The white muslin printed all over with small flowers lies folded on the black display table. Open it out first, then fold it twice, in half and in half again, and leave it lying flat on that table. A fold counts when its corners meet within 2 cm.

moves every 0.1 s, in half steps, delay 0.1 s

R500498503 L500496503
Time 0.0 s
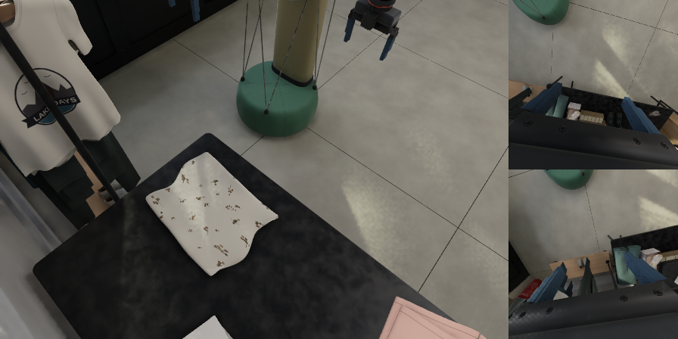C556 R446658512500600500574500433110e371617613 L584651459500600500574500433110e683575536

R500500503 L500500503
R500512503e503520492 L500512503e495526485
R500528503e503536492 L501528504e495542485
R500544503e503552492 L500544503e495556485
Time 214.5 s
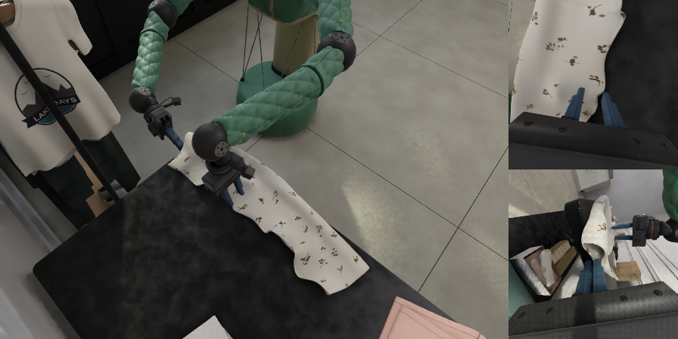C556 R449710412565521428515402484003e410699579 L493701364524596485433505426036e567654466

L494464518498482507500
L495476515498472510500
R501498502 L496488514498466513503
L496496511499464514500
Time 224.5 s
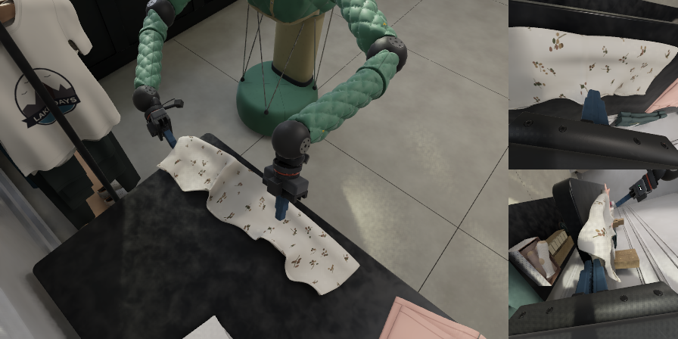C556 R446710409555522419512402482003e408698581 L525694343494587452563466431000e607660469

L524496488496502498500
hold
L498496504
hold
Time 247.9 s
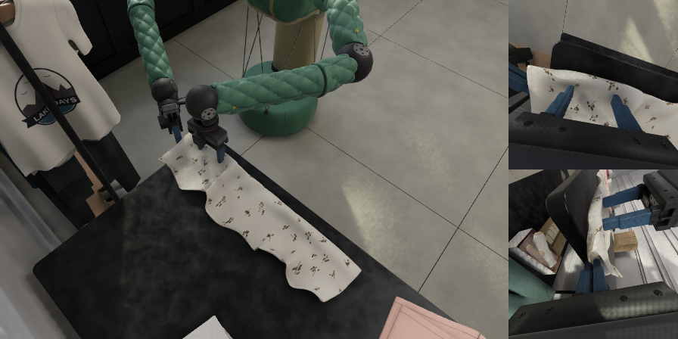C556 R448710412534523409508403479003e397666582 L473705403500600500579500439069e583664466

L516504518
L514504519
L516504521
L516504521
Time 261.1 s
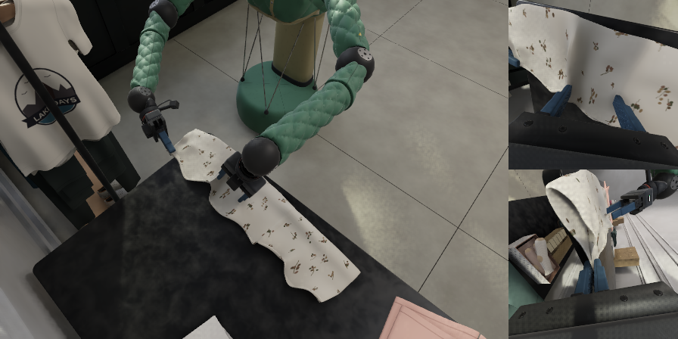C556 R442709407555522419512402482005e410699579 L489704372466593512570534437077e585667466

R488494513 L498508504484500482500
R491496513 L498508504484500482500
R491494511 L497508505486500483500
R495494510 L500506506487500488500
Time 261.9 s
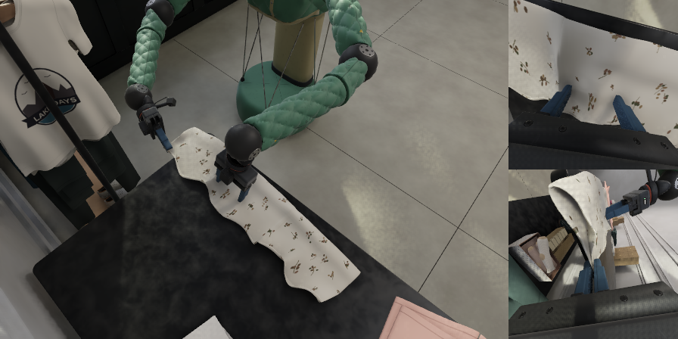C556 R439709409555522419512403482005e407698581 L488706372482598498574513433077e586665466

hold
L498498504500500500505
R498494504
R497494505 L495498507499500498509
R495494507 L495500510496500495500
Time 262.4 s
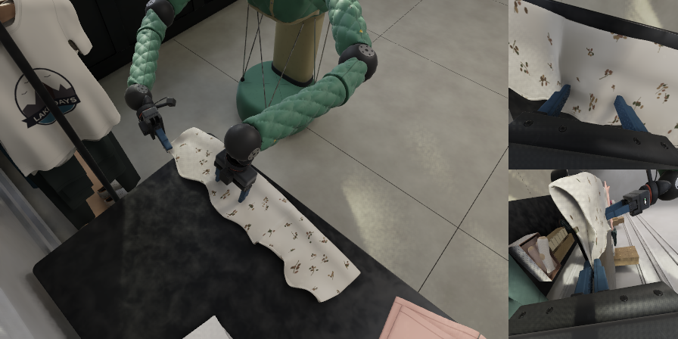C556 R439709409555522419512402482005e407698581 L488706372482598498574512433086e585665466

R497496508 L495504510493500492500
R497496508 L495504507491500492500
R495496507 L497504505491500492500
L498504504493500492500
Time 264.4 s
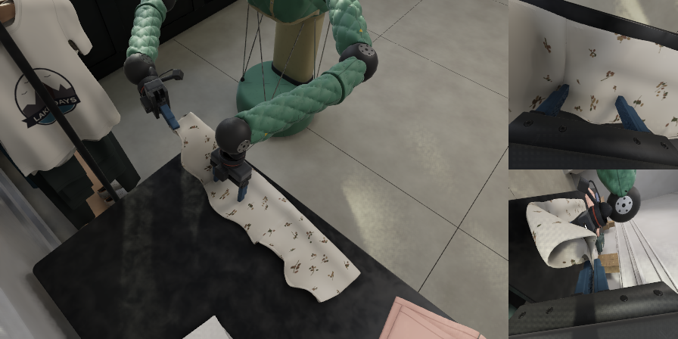C556 R453670397554522419513403481005e415672569 L487707373490599489574500433086e585664466

hold
hold
R489506515
R477520525e495522510
R461538534
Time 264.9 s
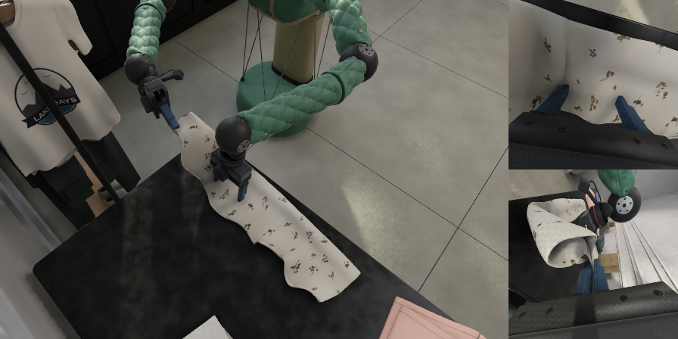C556 R451673399554522419513403481005e412674571 L487707373490599489574500433086e585664466

R459548538
R459566538
R460574537
R467584532e502564514 L501500504
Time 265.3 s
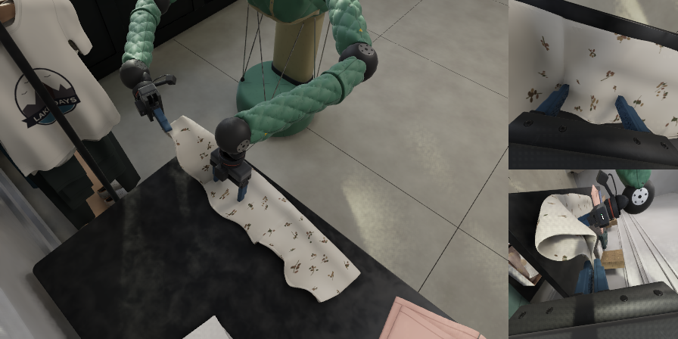C556 R443686406554522419512402482005e405684578 L487707373491599489574500433086e585664466

R473586526
R482578519
R488570513
R494556508
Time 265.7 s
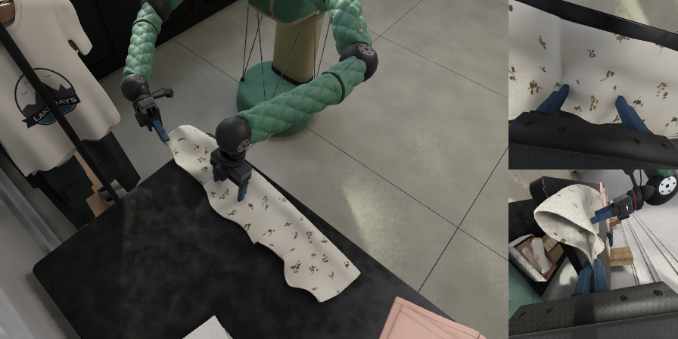C556 R439703410555522419512402482005e405695582 L487707373490599489574500433086e586664466

R497542505 L500498503
R498522504 L500488503
L503474503
L511452498
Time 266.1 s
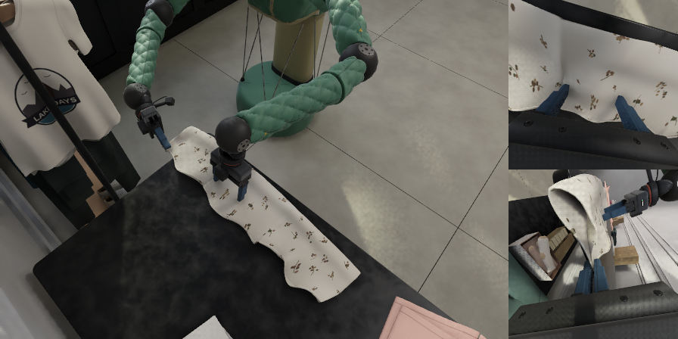C556 R438709410555522419512402482005e406699582 L487706373491599489574500433086e586664466

R500494506 L526434491
L548430482
L560436477
R501496502 L545458482
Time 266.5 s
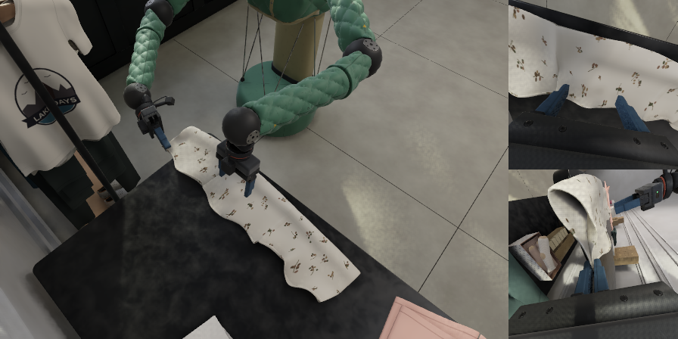C556 R438709410555522419512402482005e406699582 L496694369490599489574500433086e589659466

hold
hold
R498496504
hold
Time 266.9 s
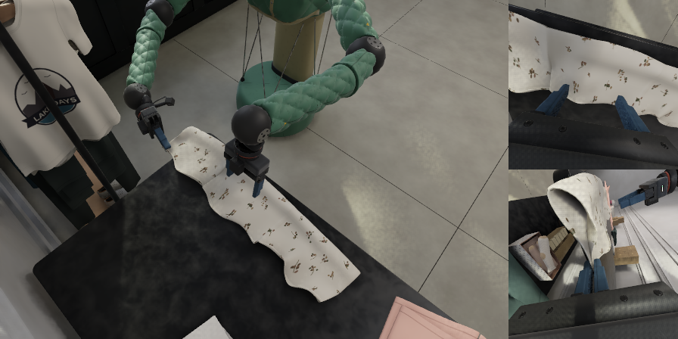C556 R438709410555522419512402482005e406699582 L498692368491599489574500433086e589658466

L501494504
hold
L500494506
hold
hold
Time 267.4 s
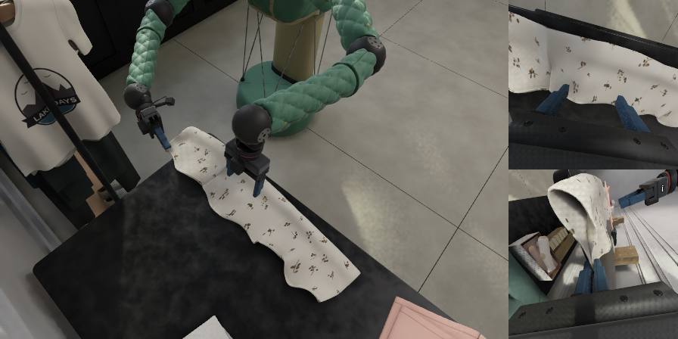C556 R438709410555522419512402482005e406699582 L498692369491599489574500433086e590658466

hold
L537496479498502501500e493498501
R497494505 L575498456495506504497e508500501
R497494508 L599502443492506507500e523506502
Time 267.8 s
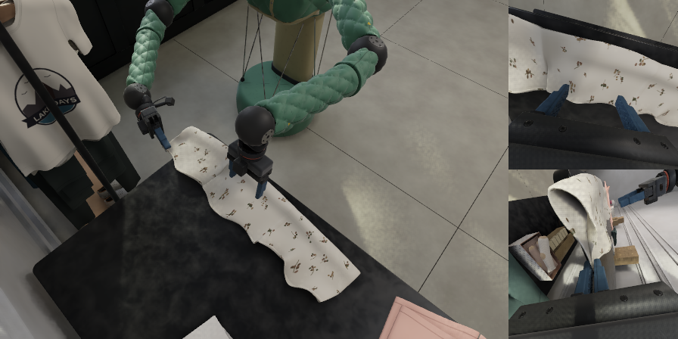C556 R438709410555522419512402482005e406699582 L505692364489599489573500432086e593657466

R497494508 L590508448491508508500
R494496508 L577512457492508507500
L565518468492508507500
R497496505 L542526482
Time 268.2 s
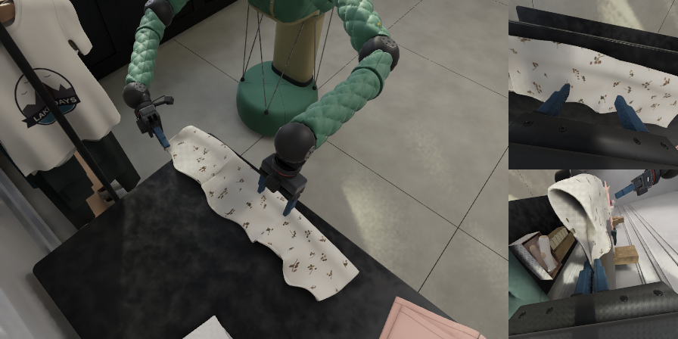C556 R437709411554522419512402482005e405699583 L521695354483597484569500427083e601659468

L528532492497502503500
L513532502500502500497
L511526509500500500500
L509520513
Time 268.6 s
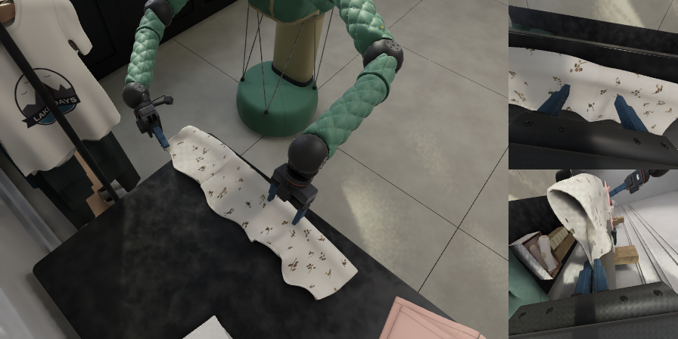C556 R437709411555522419512402482005e405700583 L525702354482597484568500427083e605663468

L510514515
L512510516
R500494503 L513508518
L514506517e500502500
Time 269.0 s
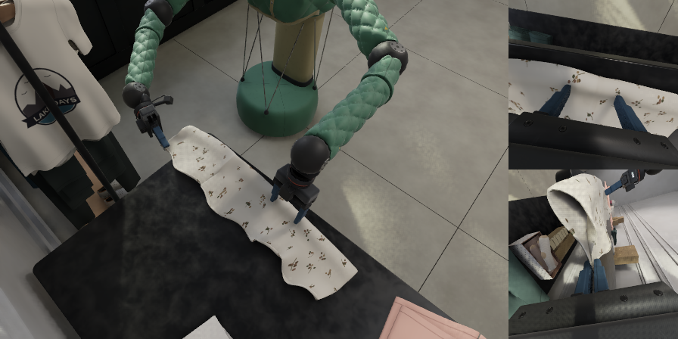C556 R437709411555522419512402482005e405700583 L528705356482597484568500427080e610665470

L512504516e497504500
L510502512
L505504512
L502500509
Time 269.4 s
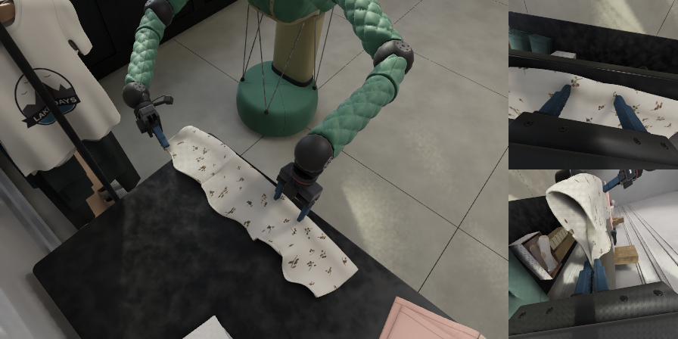C556 R437709411555522419512402482005e405699583 L530707358482597484568500427080e614665471

hold
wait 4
L501496504
hold
hold
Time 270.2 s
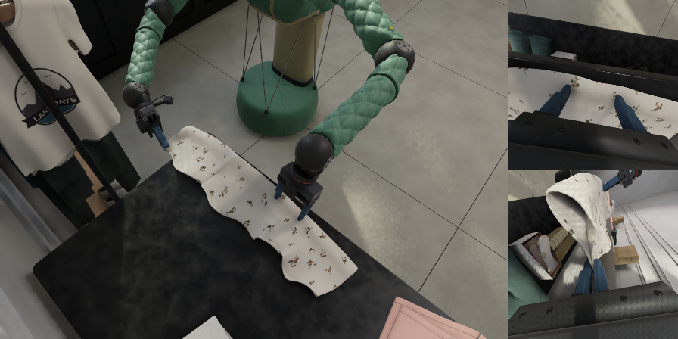C556 R437709411555522419512402482005e405699583 L530707359482597484568500427080e615665471

L500478503
L501460502
R497494508 L508444491
R494494511 L517440477
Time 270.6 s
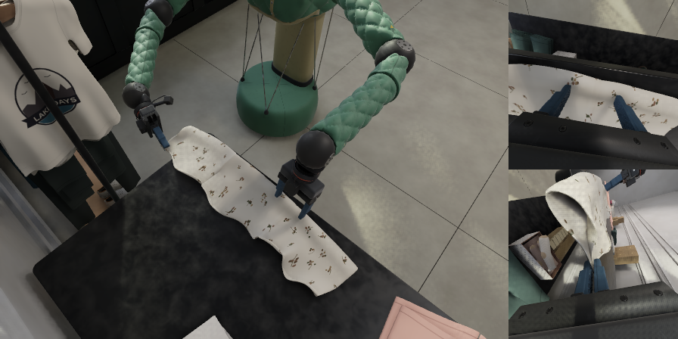C556 R437709411555522419512402482005e405699583 L530701358482597484568500427080e614663471

R488496513 L530450453498502501500
R489496515e506500495 L542464432494502505500
R486496515 L547484417488506513500
R486494515 L544490414482508519497
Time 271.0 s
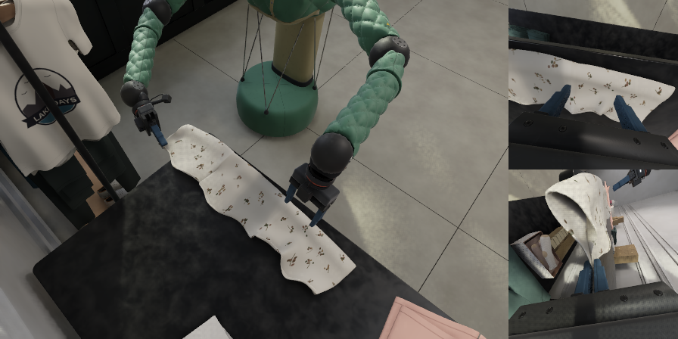C556 R434709413555522419512402482005e402699585 L538694345477596481566501425080e607660469

R488496516 L543496421479510521500
R491494513 L536500437479510521500e457504493
R495494510 L530514461486506515500e459508496
L525524481
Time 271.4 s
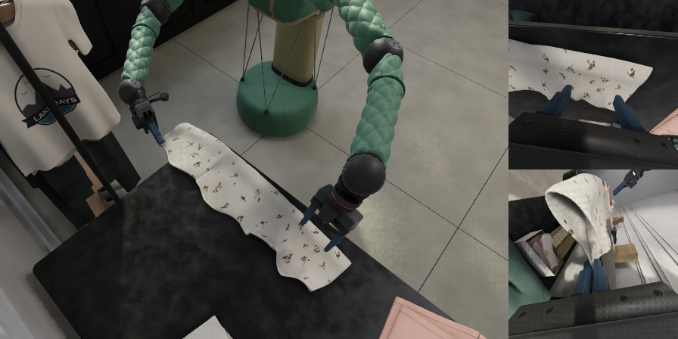C556 R432709415555522419512402482005e400700587 L545696331463589472561500421077e604660468

L514532498
L512530508
R500496503 L513522515
L516516518
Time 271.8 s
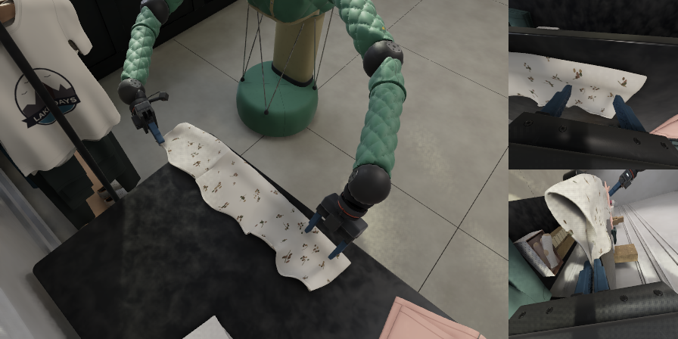C556 R432709415555522419512402482005e400700587 L548702331463588472561500421077e607664469

L513512521
L514508522
L517506522
L518504521
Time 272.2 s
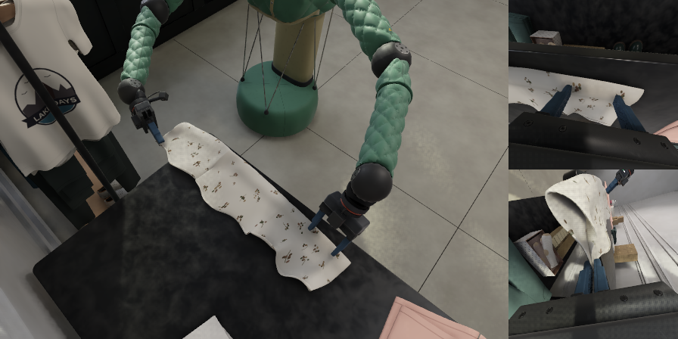C556 R432709415555522419512402482005e400700588 L551706335463588471561500421077e614666471

L517500522
L518500524
L517498522
L516498521
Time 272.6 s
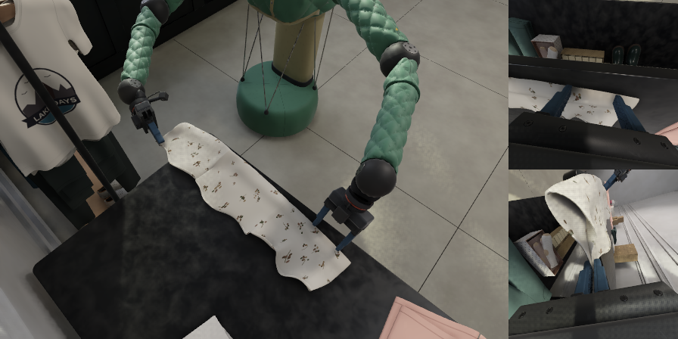C556 R432709415555522419512402482005e400700587 L555707339463588471561500421077e622667473

L510496515
L506496510
hold
hold
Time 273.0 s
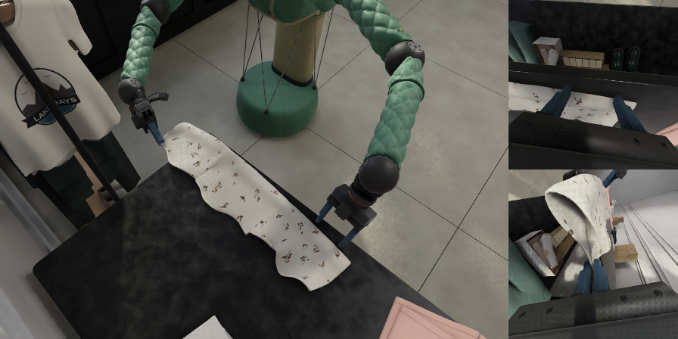C556 R432709415555522419512402482005e400700587 L556707340463588471561500421077e625668474

hold
L503462503497498503497
L507436496495494507492
L505444469492488515500
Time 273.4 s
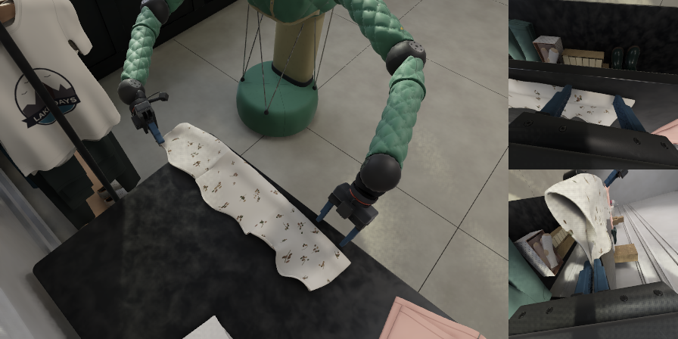C556 R432709415555522419512402482005e400700587 L557701340462587469563500422069e626666475

L496474437487484522493e431504475
L487492411485482526500e396504466
L487494403485482526494
L487492418485480526500
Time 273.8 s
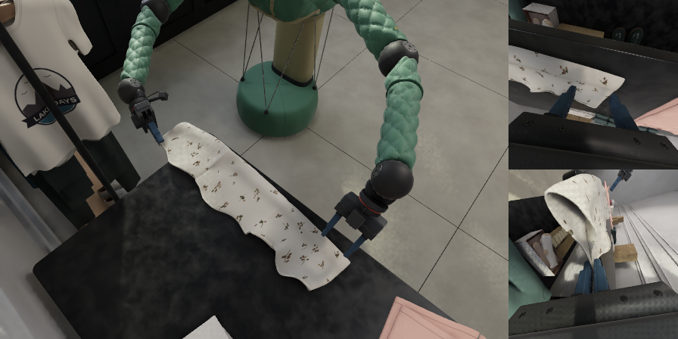C556 R432710415555522419512403481005e400700587 L556698323452577458571505429056e613666470

L491494441484480524500
L499514472488486516500
L500536494
R500496503 L500542503498498501500
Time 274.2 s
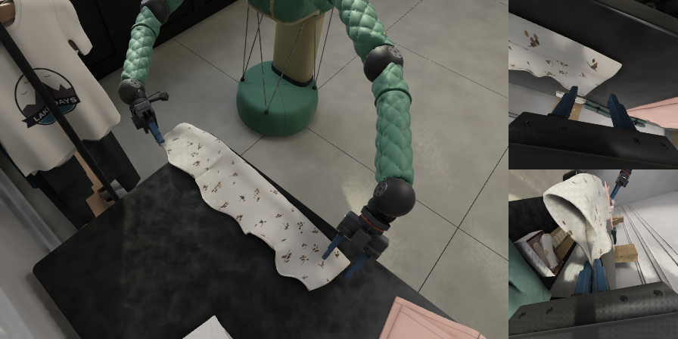C556 R432709416555522419512402482005e400700588 L555702315448568448576509436056e607669469

L498530504
L501514507
R501494504
hold
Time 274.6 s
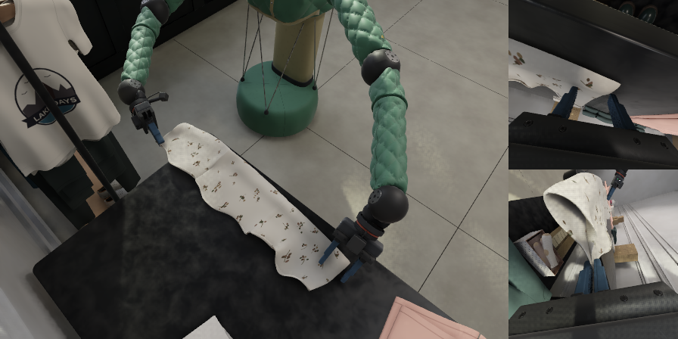C556 R432709415555522419512402482005e400700587 L555706315448568448576509436056e606672469

hold
R500496503 L500496506
hold
hold
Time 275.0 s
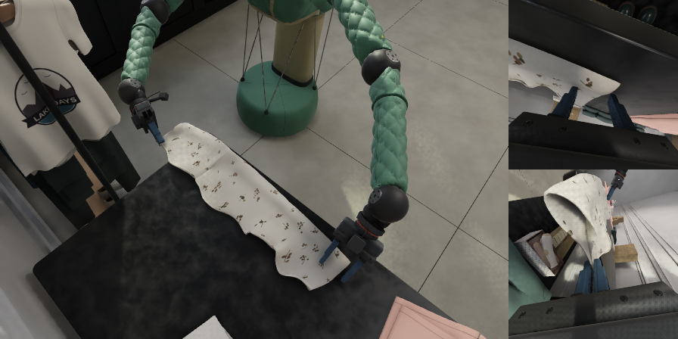C556 R432709415555522419512402482005e400700587 L555707315448568448576509436056e606672469

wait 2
L501494507501500502500
L499494508503500503489
L496494511
L493494514501500502478
